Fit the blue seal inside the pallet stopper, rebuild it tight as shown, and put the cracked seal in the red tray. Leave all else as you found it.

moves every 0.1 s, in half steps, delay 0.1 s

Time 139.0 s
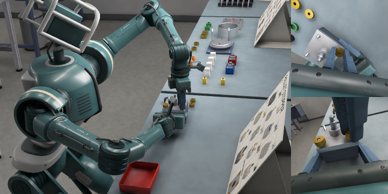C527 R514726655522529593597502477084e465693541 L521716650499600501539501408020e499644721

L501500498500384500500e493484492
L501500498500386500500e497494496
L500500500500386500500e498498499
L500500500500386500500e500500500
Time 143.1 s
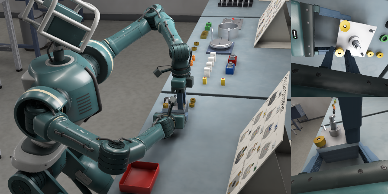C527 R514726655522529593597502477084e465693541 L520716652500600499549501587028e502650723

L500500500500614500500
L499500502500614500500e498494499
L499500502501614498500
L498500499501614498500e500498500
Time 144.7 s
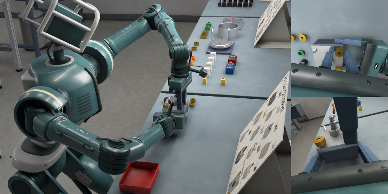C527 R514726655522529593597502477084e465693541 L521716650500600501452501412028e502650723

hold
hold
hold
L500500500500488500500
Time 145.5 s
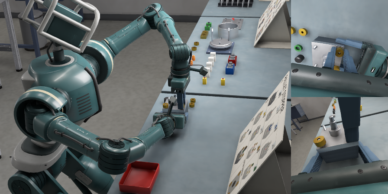C527 R514726655522529593597502477084e465692541 L521716650500600501487501401020e500647722

L500498500500386500500
L500498500500386500500e490480493
L500498500500386500500
L500498500500386500500e496492496
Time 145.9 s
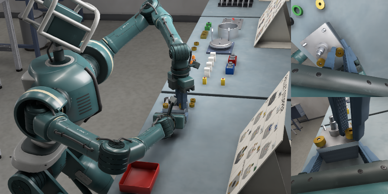C527 R514726655522529593597502477084e465693541 L521716651499600500566501425020e498642720

L500498500500384500500e500500500
L500498500500384500500e502502501
L500498500500386500500e500500500
L500498500500386500500e500500500
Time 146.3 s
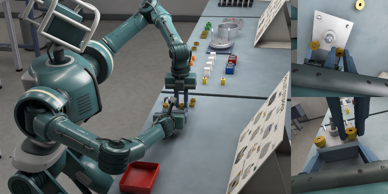C527 R514726655522529593597502477084e465693541 L521716651499600500600501503020e498642720

L500498500500386500500e500500500
L500498500500384500500e500500500
L500498500500386500500e500500500
L498498499500386500500e500498500
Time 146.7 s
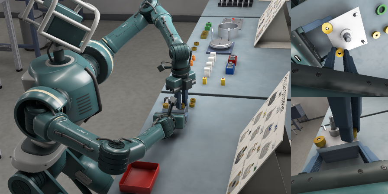C527 R514726655522529593597502477084e465693541 L520716652500600499562501578020e498642720

L498498499500384500500e500500500
L498498499500386500500e500500500
L498498499500386500500e500500500
L500498500500386500500e500500500
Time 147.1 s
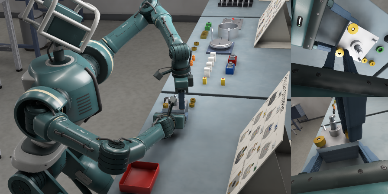C527 R514726655522529593597502477084e465693541 L520716651501600499480501598020e498642720

L500498500500386500500e500500500
L500496500500386500500e500500500
L501496498500384500500e500498500
L501496498500398500500e498498499
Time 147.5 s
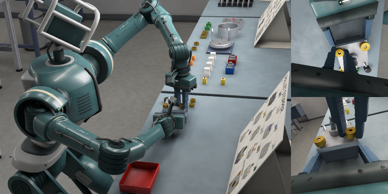C527 R514726655522529593597502477084e465693541 L520716650501600500412501547020e498642720

L498496499500422500500e497498501
L498496499500450500500
hold
L500496500500496500500
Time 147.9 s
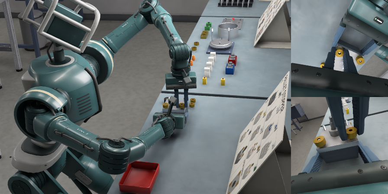C527 R514726655522529593597502477084e465693541 L520716650501600501400501498020e498641720

hold
hold
L498496499500500500514
L498496499500500500508
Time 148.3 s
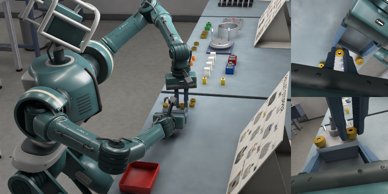C527 R514726655522529593597502477084e465693541 L520715650501600501400501498022e498641720

L500500500
hold
L500502500500514500500
L500502500500536500500
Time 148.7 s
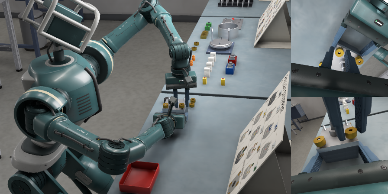C527 R514726655522529593597502477084e465692541 L520715650501600501400501499028e498641720

L499500502500564500500e509520509
L499500502500592500500
L500500500500608500500
L500500500500614500500e512524508
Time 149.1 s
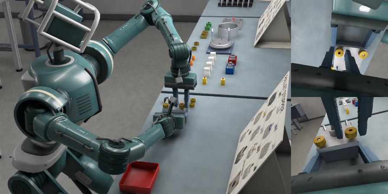C527 R514726655522529593597502477084e465693541 L520715650501600500415501553028e500646721

L500500500500616500500
L500502500500614500500
L501500498500614500500
L500500500502614501500
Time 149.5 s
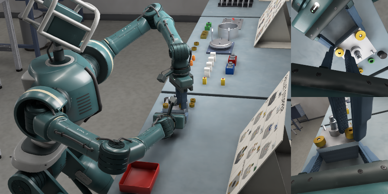C527 R514726655522529593597502477084e465693541 L520715651501600499486501599028e502650723

L500500500500614500500
L500500500500614500500e498498499
L500500500500614500500
L500500500500614500500
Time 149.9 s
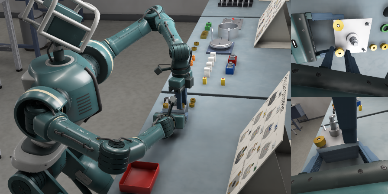C527 R514726655522529593597502477084e465693541 L521715652500600499567501574028e502651723

L499500502500614500500e498494499
L500500500500614500500
L500500500500612500500e499498497
L500502500500612500500
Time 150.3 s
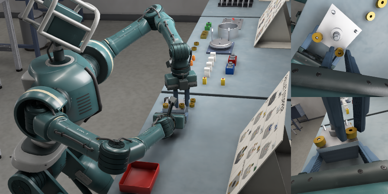C527 R514726655522529593597502477084e465692541 L521715651499600499600501496028e502650723

L500500500500614500500
L500500500500614500500e498492499
L500498500501614498500
L498498499501614498500
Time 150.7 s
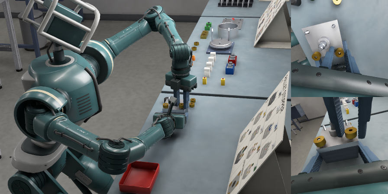C527 R514726655522529593597502477084e465692541 L522715651499600501562501421028e502650723

L500500500500614500500e498498499
L500500500500612500500
L500500500500600500500e500498500
L500502500500578500500e498494499
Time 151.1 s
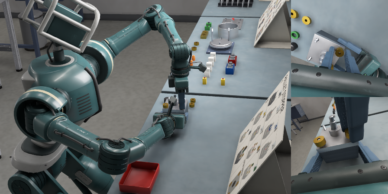C527 R514726655522529593597502477084e465693541 L521715650500600501481501402028e502650723

L500500500500550500500
L498500499500522500500
L500500500500504500472
hold
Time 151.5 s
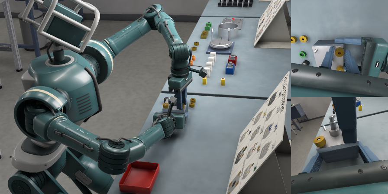C527 R514726655522529593597502477084e465693541 L521715650500600501451501413028e502650723

hold
hold
L500500500500486500500
L500500500500464500500
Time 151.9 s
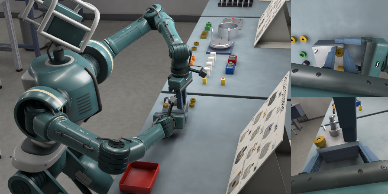C527 R514726655522529593597502477084e465692541 L521715650500600501453501412020e502650723

L500500500500436500500
L500500500500408500500
L500500500500390500500
L500500500500386500500
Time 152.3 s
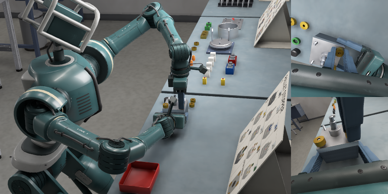C527 R514726655522529593597502477084e465693541 L521715650500600501507501400020e500645721

L500500500500386500500
L500500500500386500500e491486495
L500500500500386500500e496496500
L500500500500388500500e499498502
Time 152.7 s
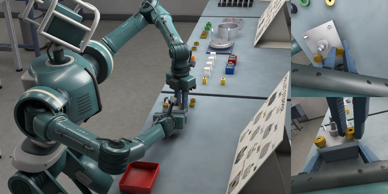C527 R514726655522529593597502477084e465693541 L521715651499600501581501442020e498642720

L500500500500386500500e499498502
L500500500500384500500e499500502
L500500500500384500500e501502503
L500500500500388500500e501500503
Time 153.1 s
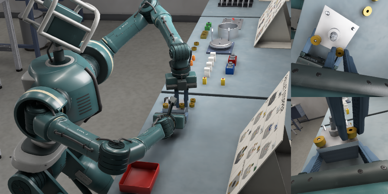C527 R514726655522529593597502477084e465693541 L521715651499600499597501525020e498642720

L500500500500386500500e500500500
L498500499500384500500e500500500
L498500499500386500500e500500500
L498500499500388500500e500500500
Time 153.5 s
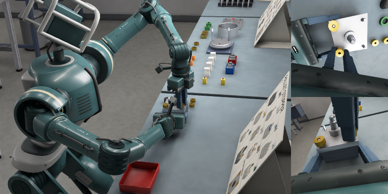C527 R514726655522529593597502477084e465693541 L520715652500600499543501590020e498642720

L498500499500386500500e500500500
L500500500500386500500e500500500
L500500500500386500500e500500500
L500500500500386500500e500500500
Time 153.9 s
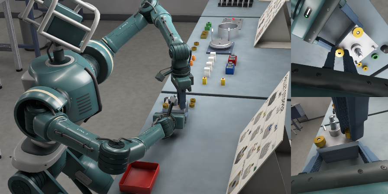C527 R514726655522529593597502477084e465693541 L520715651501600499459501591020e498642720

L500498500500384500500e500500500
L500498500500386500500e500500500
L500496500500400500500e498498499
L500496500500422500500e497498501
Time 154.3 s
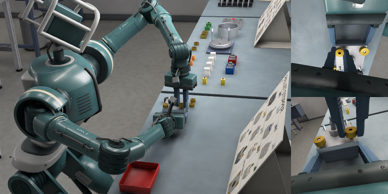C527 R514726655522529593597502477084e465693541 L520715650501600500404501528020e498642720

L500496500500450500500
L500498500500478500500
hold
hold
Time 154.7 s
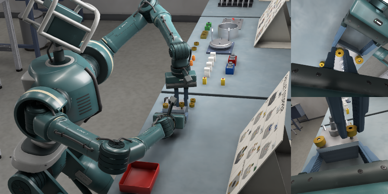C527 R514726655522529593597502477084e465693541 L520714650501600500400501498020e497641720

L500494500
L500488500
L500482500
L503478504
